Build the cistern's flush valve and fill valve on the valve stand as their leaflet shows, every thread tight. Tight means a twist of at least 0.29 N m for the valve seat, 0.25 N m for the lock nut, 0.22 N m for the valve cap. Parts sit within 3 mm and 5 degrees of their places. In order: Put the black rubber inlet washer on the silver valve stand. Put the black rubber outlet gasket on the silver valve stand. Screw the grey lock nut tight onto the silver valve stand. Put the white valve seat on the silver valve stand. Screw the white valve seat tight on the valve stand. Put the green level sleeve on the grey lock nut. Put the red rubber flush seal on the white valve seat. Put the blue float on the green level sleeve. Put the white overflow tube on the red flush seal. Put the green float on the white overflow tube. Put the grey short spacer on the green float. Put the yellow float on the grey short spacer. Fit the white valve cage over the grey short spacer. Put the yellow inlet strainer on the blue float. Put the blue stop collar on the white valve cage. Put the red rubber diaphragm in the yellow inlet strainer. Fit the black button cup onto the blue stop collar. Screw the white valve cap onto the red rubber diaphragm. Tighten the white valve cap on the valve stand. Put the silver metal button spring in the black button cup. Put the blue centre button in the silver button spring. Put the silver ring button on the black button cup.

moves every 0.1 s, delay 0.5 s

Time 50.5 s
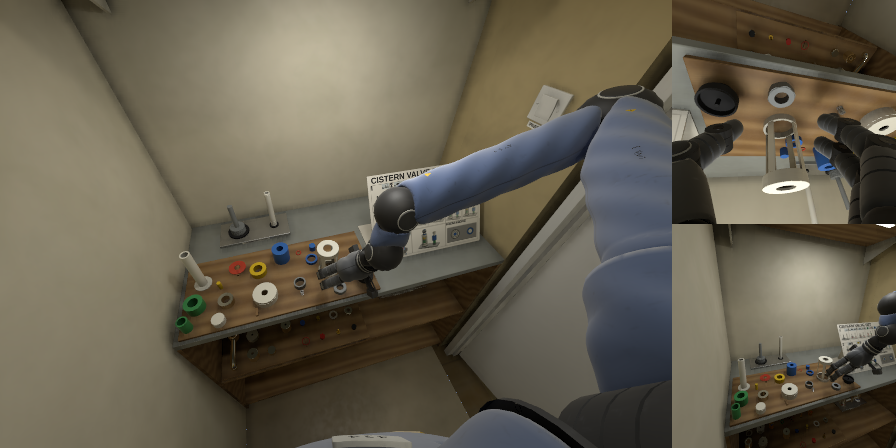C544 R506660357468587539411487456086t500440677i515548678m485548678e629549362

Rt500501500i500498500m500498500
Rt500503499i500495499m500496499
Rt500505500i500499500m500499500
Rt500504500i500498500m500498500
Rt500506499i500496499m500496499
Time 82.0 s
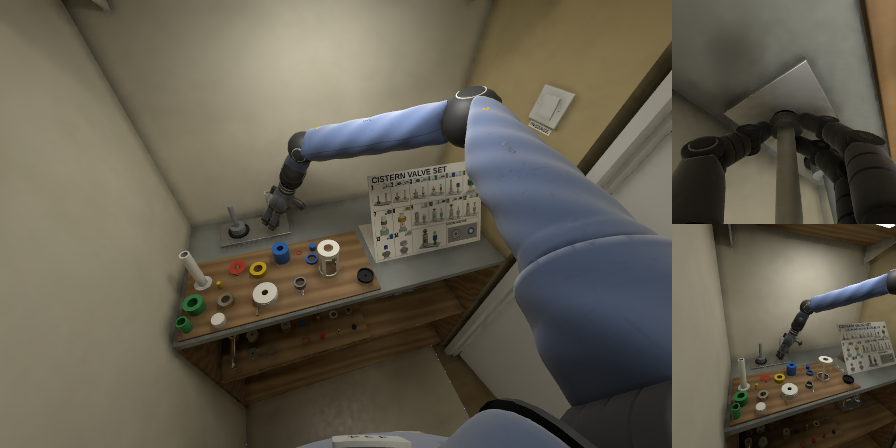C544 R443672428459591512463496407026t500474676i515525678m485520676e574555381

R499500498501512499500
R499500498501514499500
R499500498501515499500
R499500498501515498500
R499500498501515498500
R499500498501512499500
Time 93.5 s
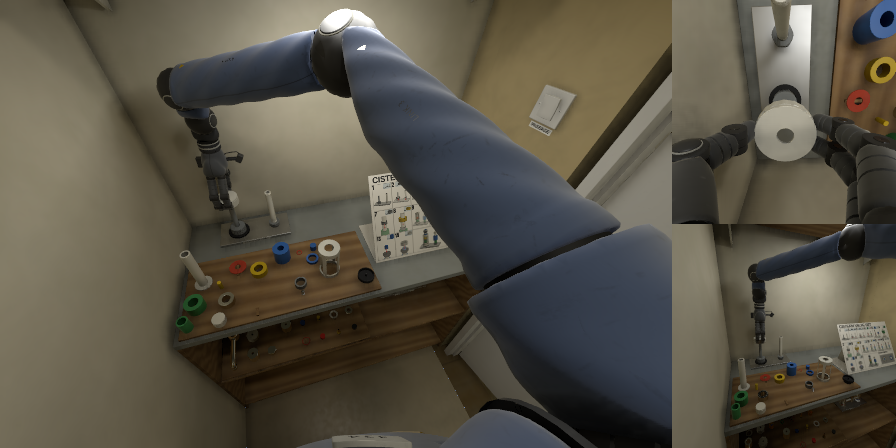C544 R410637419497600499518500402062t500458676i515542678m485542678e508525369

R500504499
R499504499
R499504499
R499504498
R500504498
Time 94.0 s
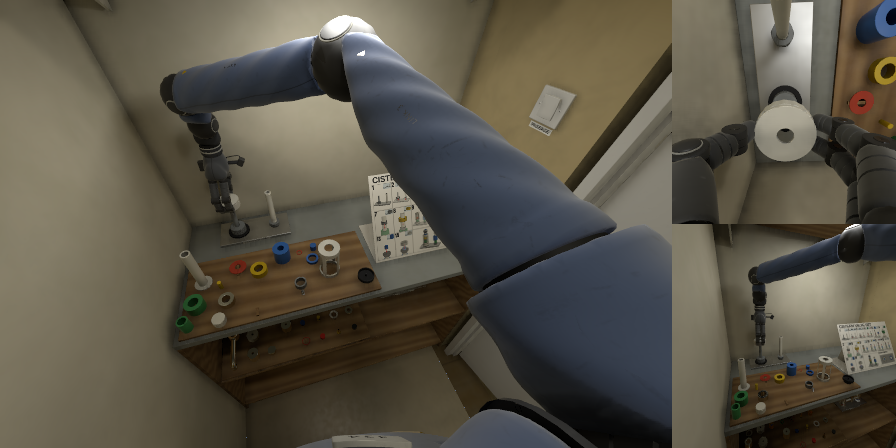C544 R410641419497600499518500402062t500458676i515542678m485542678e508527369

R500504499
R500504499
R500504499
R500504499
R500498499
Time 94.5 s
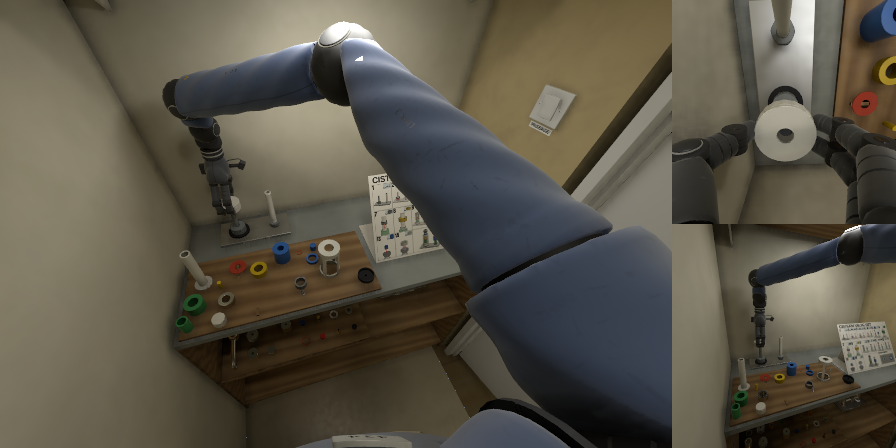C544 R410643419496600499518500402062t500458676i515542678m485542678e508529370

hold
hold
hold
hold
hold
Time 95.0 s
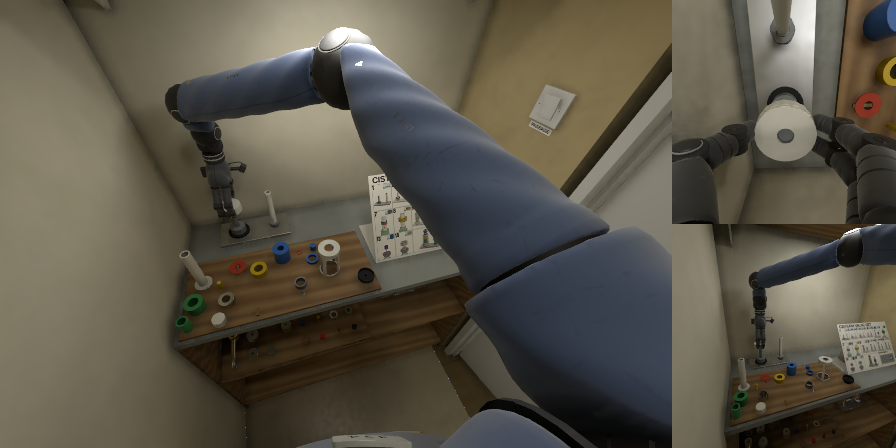C544 R410646419496600499518500402062t500458676i515542678m485543678e507531370

hold
R500497498
R500495498
R500494498
R500497498499500500500
R500500499
R500503499
R499503499
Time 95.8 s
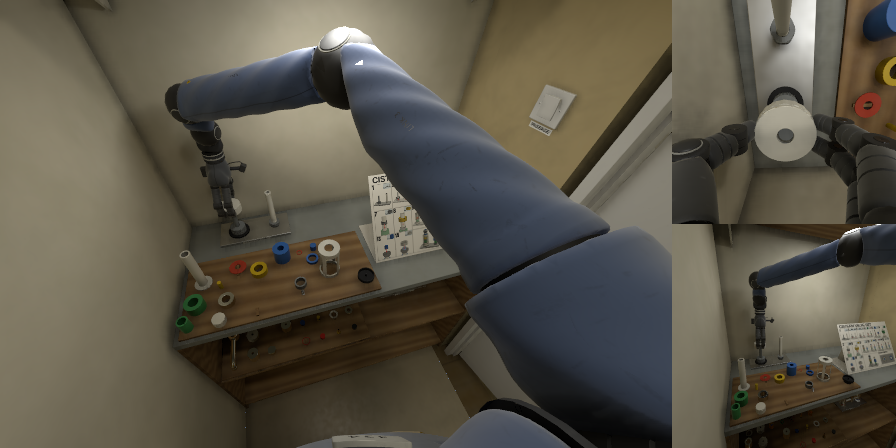C544 R410645419496600499518500402062t500458676i515542678m485542678e508530370

R499503499
R500503499
R500503498
hold
hold
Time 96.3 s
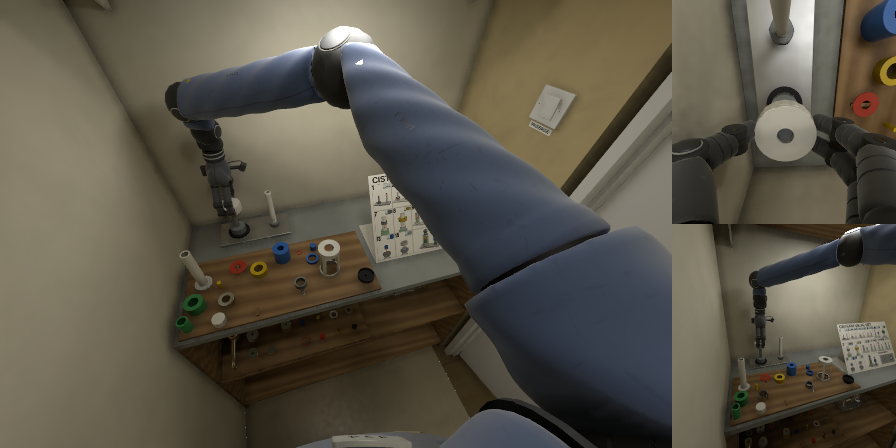C544 R410645419496600498518499402062t500458676i515542678m485542678e508530370

hold
R500507499
R500518499
R500527499
R500530499
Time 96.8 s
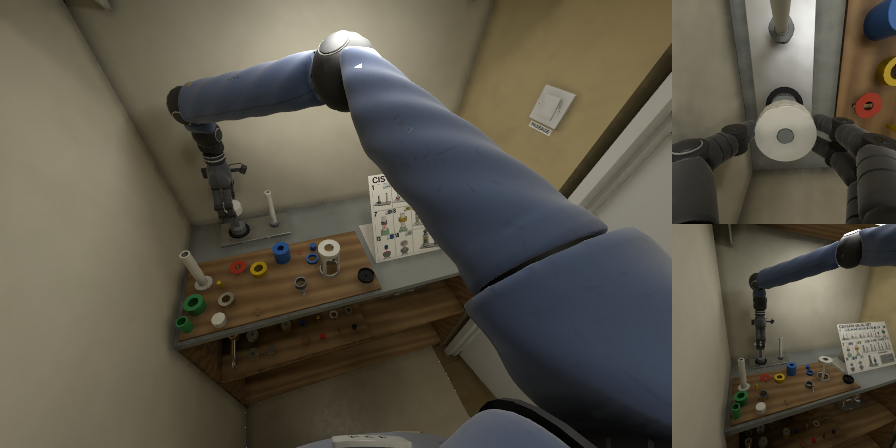C544 R410647419496600498518499402062t500458676i515542678m485542678e507531370

R499526499
R499520498
R500509498501500500500
hold
R500499499
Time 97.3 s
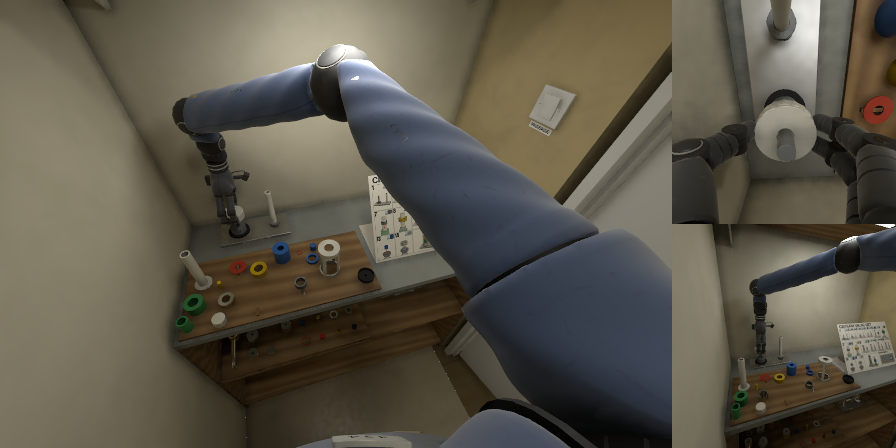C544 R410656419497600498518499402062t500458676i515542678m485542678e507536371

hold
hold
hold
R500499499
R500501499
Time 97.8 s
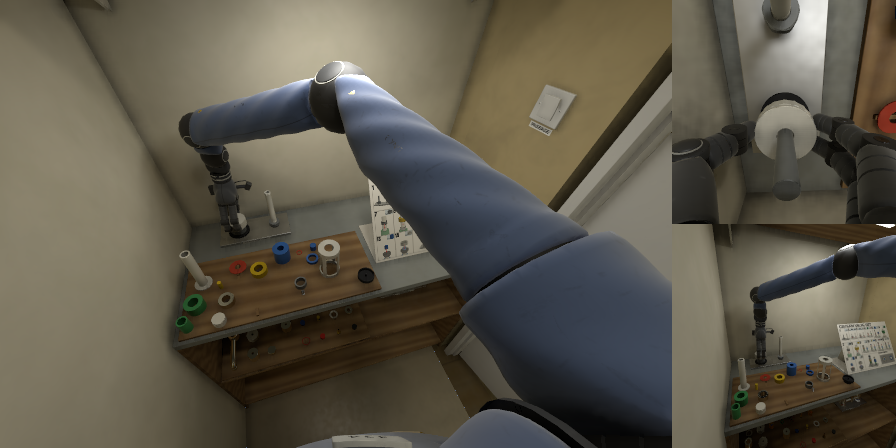C544 R410663419497600499518499402062t500458676i515542678m485542678e506542371

R500503498
R500504498
R500504499
R500504499
R500503499
R500503498
R499503498
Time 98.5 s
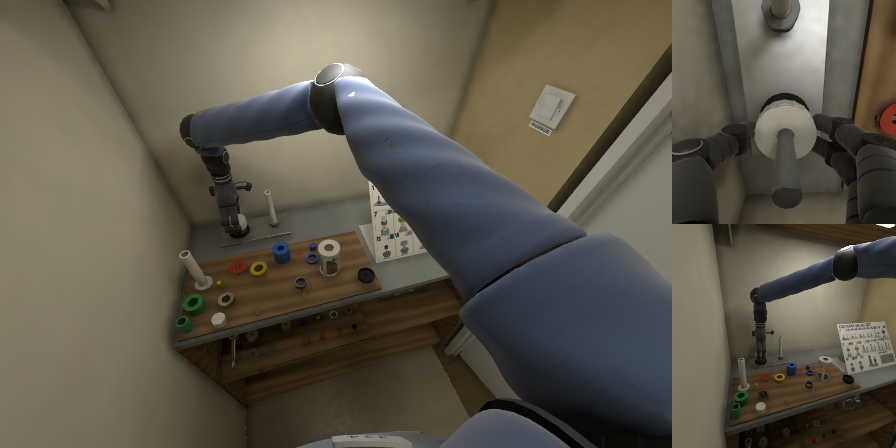C544 R410665419497600499518499402062t500458676i515542678m485542678e506543371

R499504499
R499503498
R500498498
hold
hold
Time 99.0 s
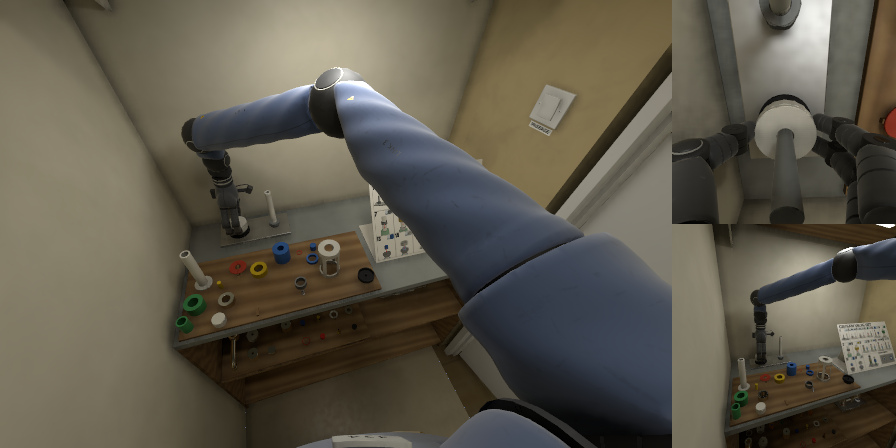C544 R410667419497600499518499402062t500458676i515542678m485542678e505545371

hold
hold
hold
Rt500508499i500493499m500494499
Rt500501500i500499500m500499500
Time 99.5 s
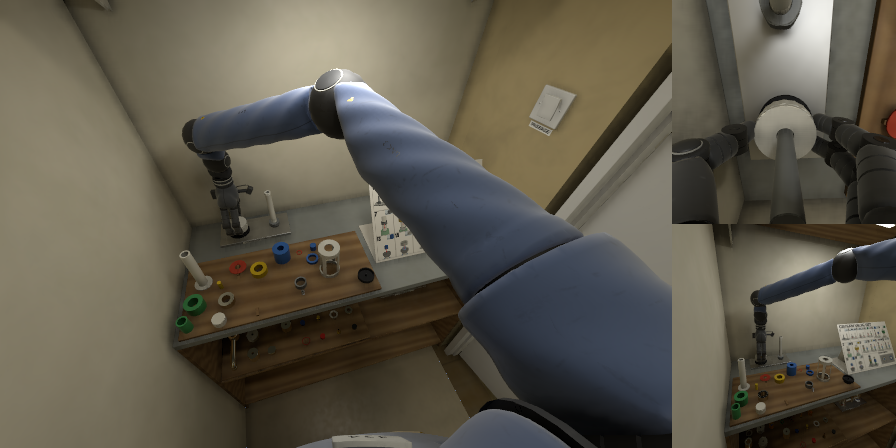C544 R410668419497600499518499402062t500458676i515542678m485542678e506545371

Rt500499500i500501500m500501500
Rt500498500i500503500m500503500
Rt500497500i500504500m500504500
Rt500493500i500507500m500508500
Rt500491500i500508500m500508500
hold
Rt500497500i500503500
hold
R499499499500503500500
R499499499500510499500
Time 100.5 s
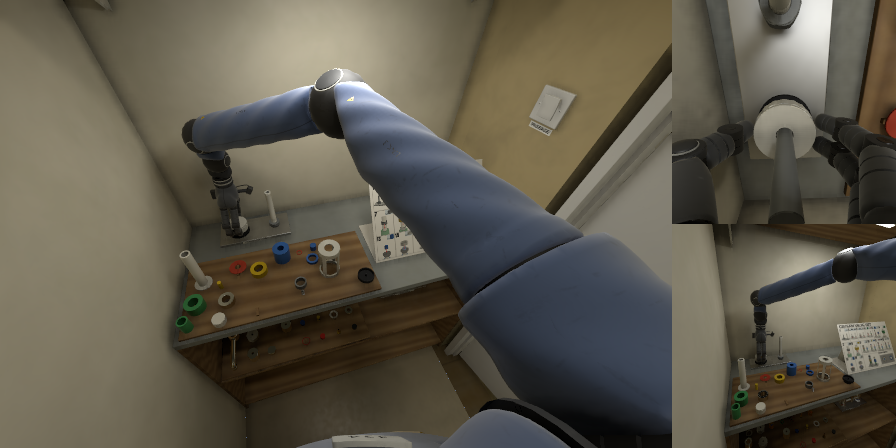C544 R410668419497600499518499402075t500451676i515548678m485549678e506545371

R500500498500515499500
R500500497500517499500
R501500498501518498500
R500499499501518498500
R499499498500518499500
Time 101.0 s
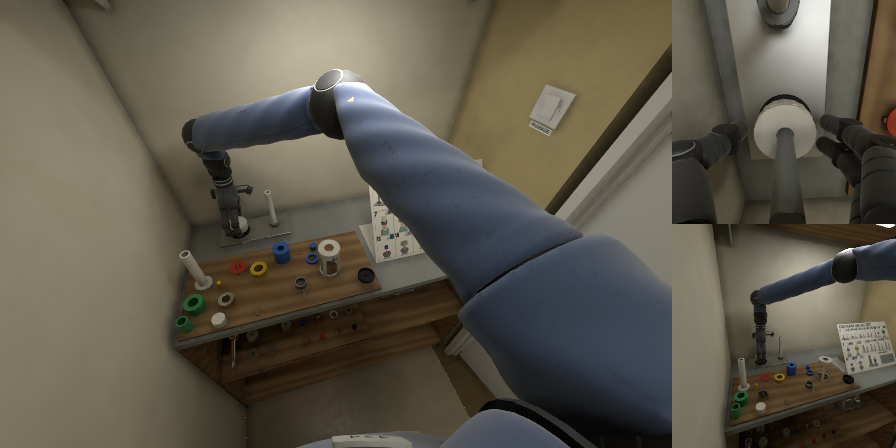C544 R410668419497600499514499401084t500446676i515552678m485552678e505545371

R500499498500517499500
R499500496500514499500
R497499492500507499500
R502499488
R512499484
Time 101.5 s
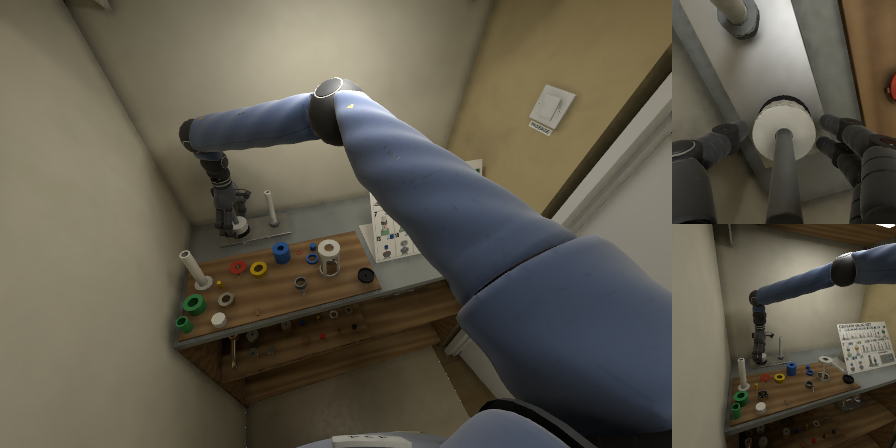C544 R410668419499600500482500402084t500446676i515552678m485552678e505549371

R518499479
R515499472e520489507
R507499468t500504500e508484502
R497499466t500505500e499490499
R486499469t500506500
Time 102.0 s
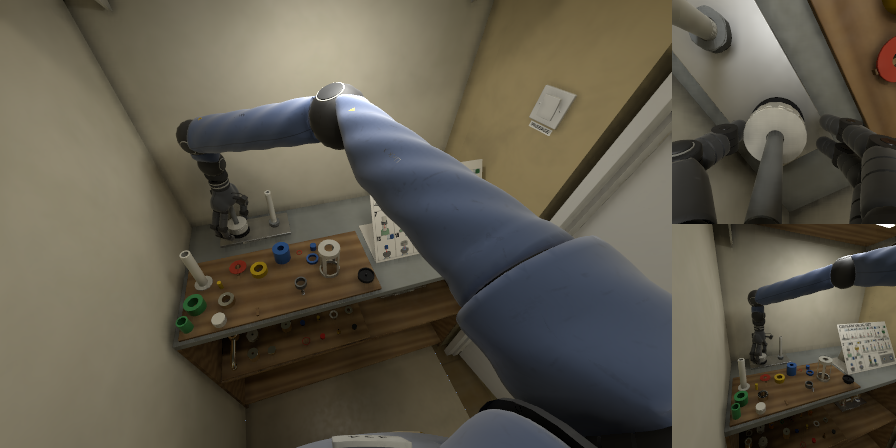C544 R411668416500600500467500406085t500444676i515552678m485552678e505551371

R476499474t500507500
R469499483
R466499493
R467499502
R471499512t500496501
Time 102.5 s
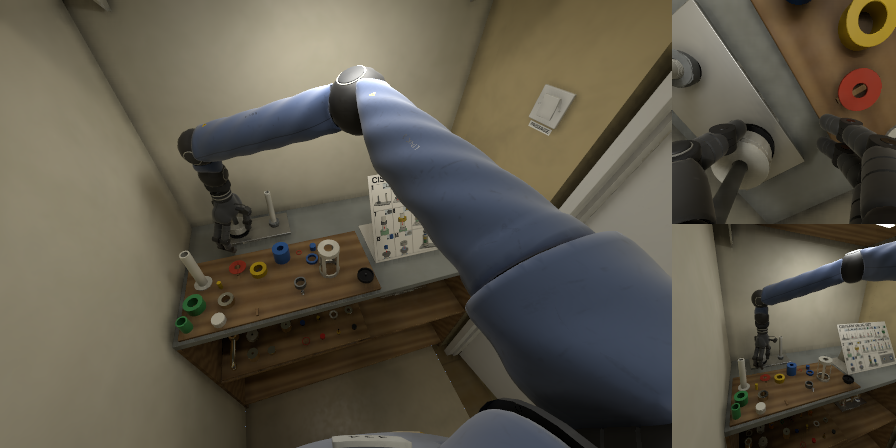C544 R415668401500600500466500406086t500443676i515552678m485552678e514545374

R477499521t500494501
R485499527t500493501
R495499530t500492500
R505499532t500491500
R514499529t500491500
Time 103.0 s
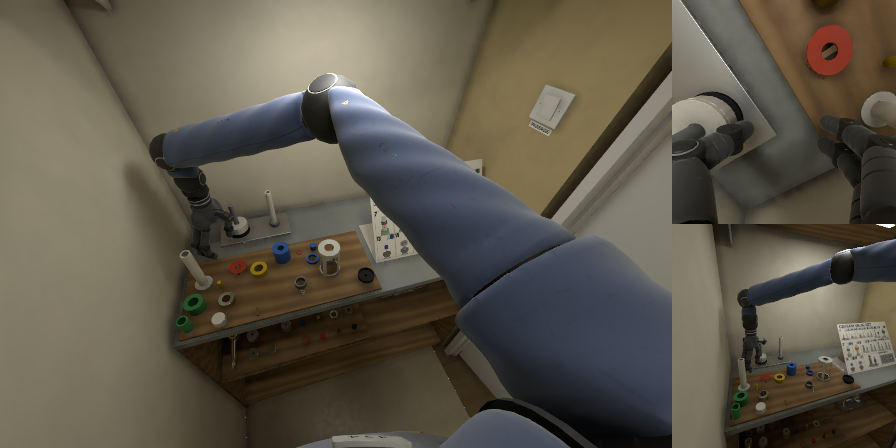C544 R401668397500600500466500406078t500452676i515552678m485552678e502547370

R523499524
R530499516t500495499
R532499506t500498499e529494515
R531499496t500500499e532493515
R528498487t500504500
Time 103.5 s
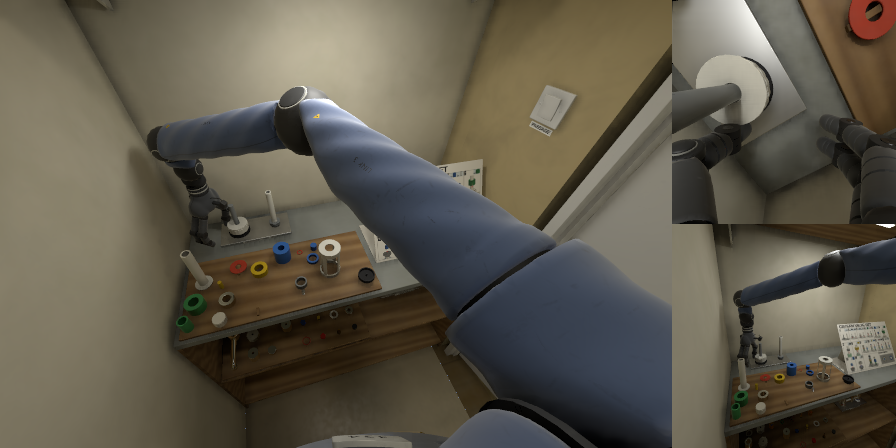C544 R396668411500600499467499405083t500447677i515552678m485552678e490550364

R523498480t500505500
R516497473t500505501
R507498468t500505501
R497499466t500506500
R487499469
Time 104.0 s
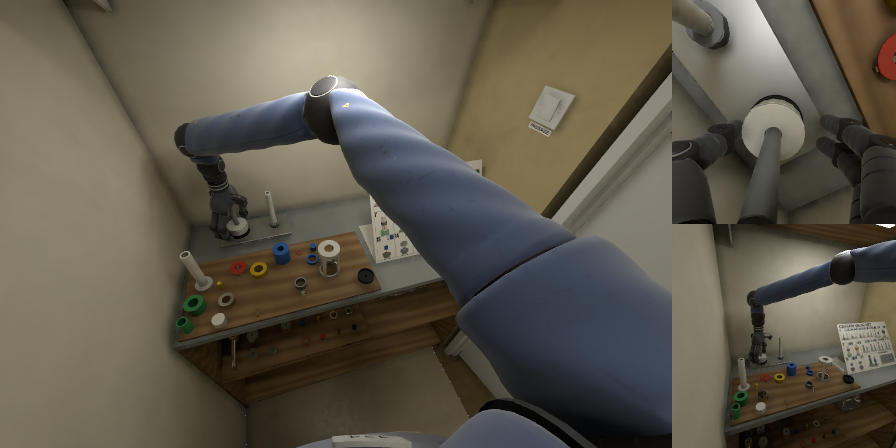C544 R411669415500600500467500406089t500441676i515552678m485552678e503547370

R478499475t500505500
R471499483
R467499493
R467499503t500498500
R469499513
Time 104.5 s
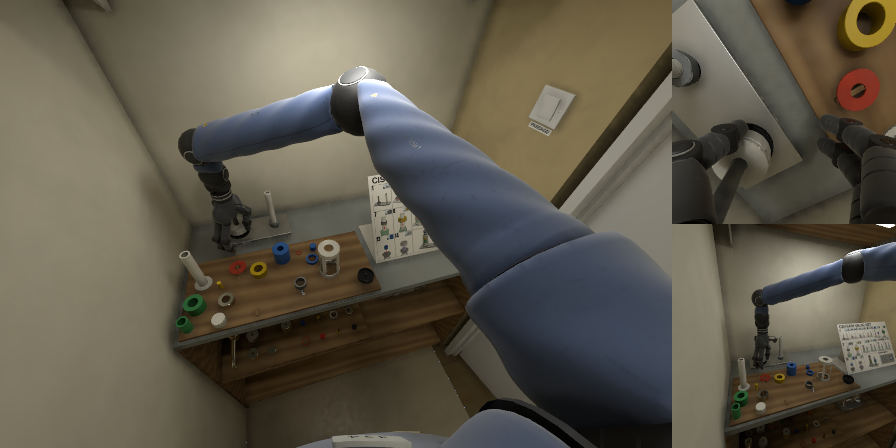C544 R415668401500600500466500406085t500445677i515552678m485552678e515545375

R475499521t500495500
R484500527t500493500e471506486
R494500530t500492500
R505500531t500491500
R515500529t500491500
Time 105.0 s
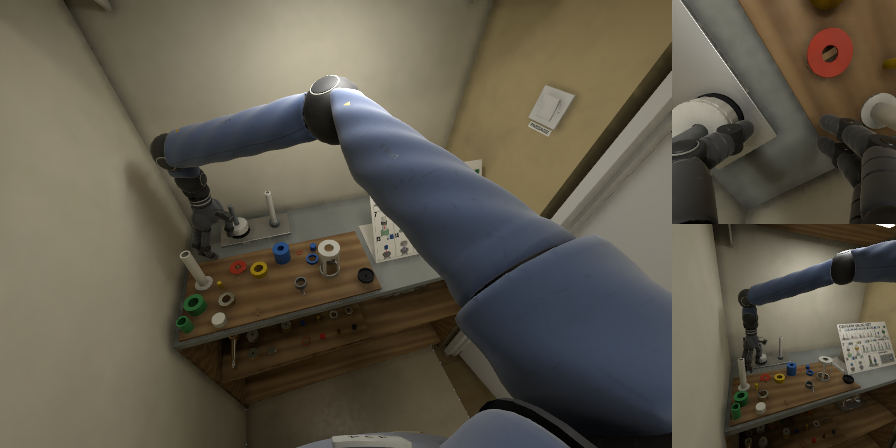C544 R401668397500600500466500406078t500452677i515552678m485552678e503547370

R523499524
R529498516
R532498506
R531498497t500501500
R527498488t500502500
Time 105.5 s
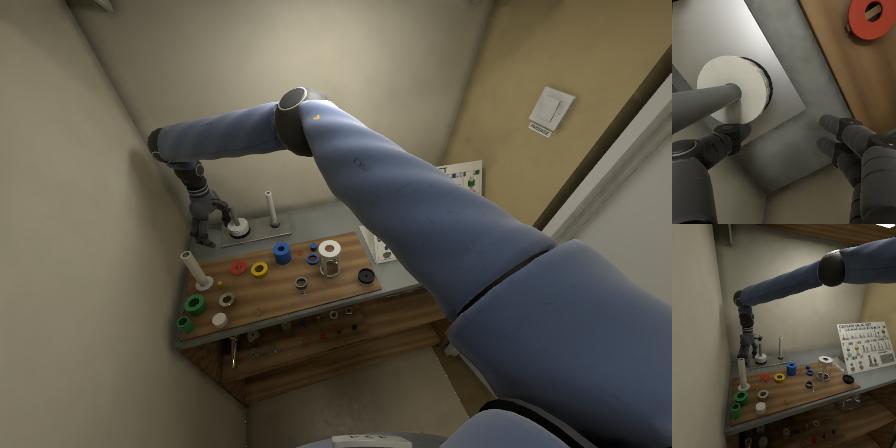C544 R396669411500600499467499405083t500447676i515552678m485552678e490550364

R522498480t500504500
R516499472t500505500e522497508
R507500468e512498504
R496499468t500506500e500502500
R485499470t500507500e488503496
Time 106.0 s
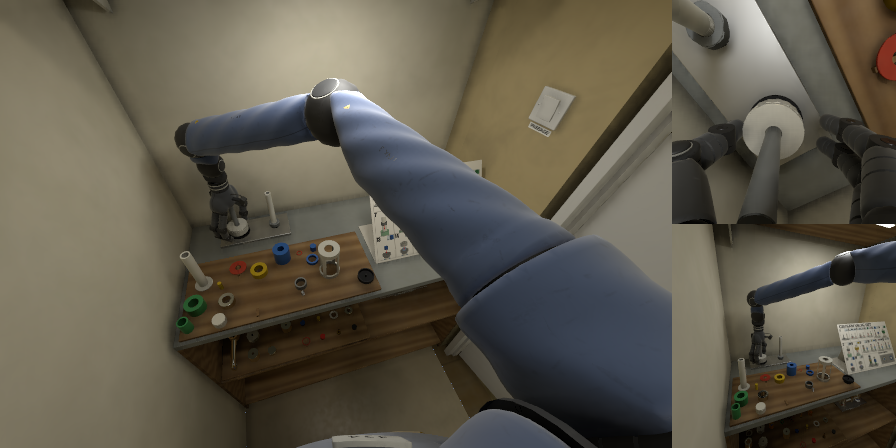C544 R411669415500600500467500406088t500441676i515552678m485552678e503548370

R476500475
R470500482
R466500492
R467499502t500498500
R471498511t500497500
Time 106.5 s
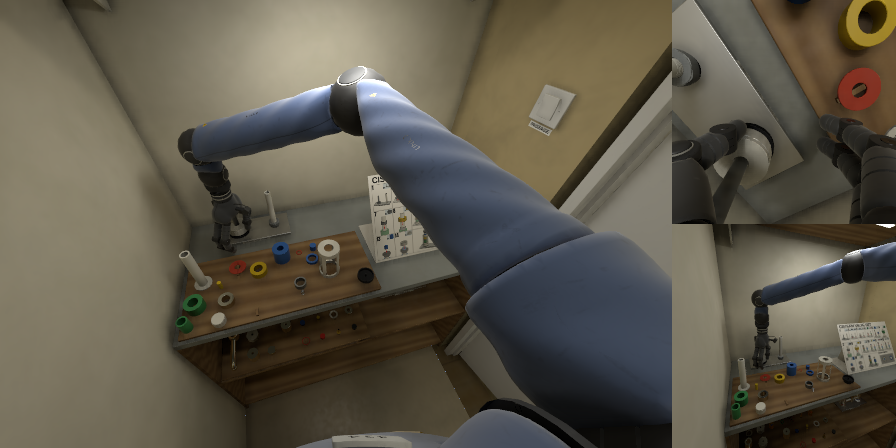C544 R415668401500600500466500406086t500444676i515552678m485552678e514545375

R478498519t500496500
R485499526t500495501
R494499530t500494501
R505499531t500493500
R515499528t500493500
